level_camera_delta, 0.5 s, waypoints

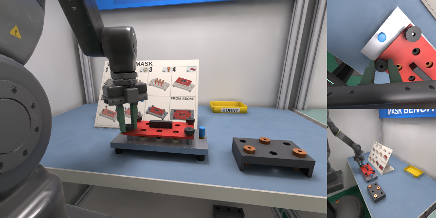R -104 180 454, 0 100 0, 80 0 60, 25. Base. Camera 265, 0 28 96, 100 2 0

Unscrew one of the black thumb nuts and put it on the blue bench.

R500500500500363500475 B500500500
